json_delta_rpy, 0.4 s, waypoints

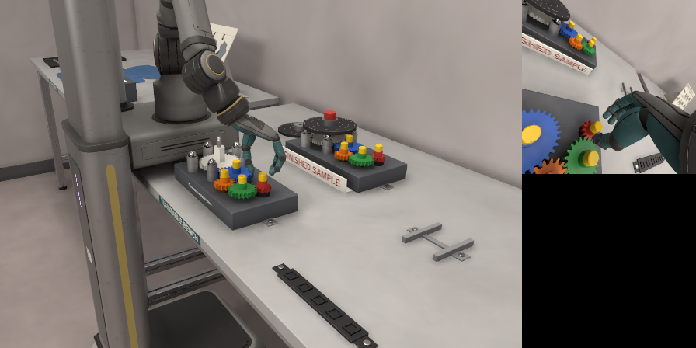R 74 -366 101, 0 0 -100, 80 -60 0, 28, tips 13 19 105, 18 59 105, 3 59 105. Base. Camera -381 -1094 457, 48 78 -40, 85 -53 0

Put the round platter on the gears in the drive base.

{"arm": {"position": {"x": -0.2, "y": 0.5, "z": 9.1}, "rotation": {"roll": 0.1, "pitch": 0.0, "yaw": 0.0}, "thumb": {"thumb_x": 0.1, "thumb_y": -0.6, "thumb_z": -0.9}, "index": {"index_x": 0.0, "index_y": -0.1, "index_z": 0.0}, "middle": {"middle_x": 0.1, "middle_y": -0.3, "middle_z": 0.1}}}
